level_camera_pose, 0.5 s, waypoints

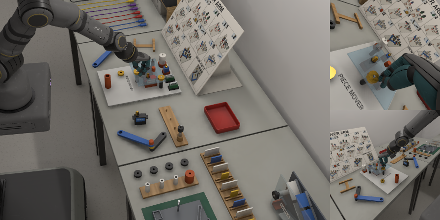R -48 1071 1264, 1 100 0, 85 -1 53, 0, tips 10 45 99, 16 39 104, 5 30 100. Camera 1134, 3 71 71, 100 -4 0
R488768566501600500585499553000t500500500i500500500m500500500

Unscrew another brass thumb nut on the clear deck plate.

R488768566501600500585499552033t503470506i502524502m498532506
